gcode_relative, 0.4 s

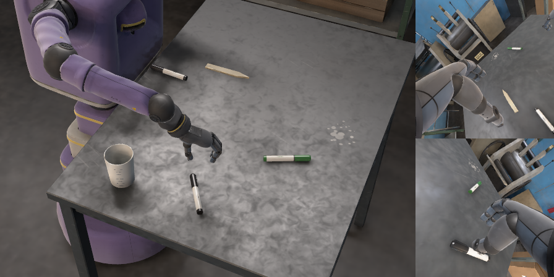R 630 -436 1106, 4 -8 -100, 91 41 1, 44, tips 17 10 105, 26 70 106, 7 70 106. L 414 -12 1356, 0 0 -100, -100 0 0, 83, tips 17 11 104, 26 -92 107, 7 -92 107. Camera 1149 -1479 2354, -30 63 -71, 91 42 -1

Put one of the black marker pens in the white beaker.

T1 G91 G1 X-9.1 Y-4.1 Z-15.9 A0.0 B0.0 C0.0 S43.1
T1 M100 (index) 0.0 -0.2 1.0
T1 M100 (middle) 0.0 -0.2 1.0
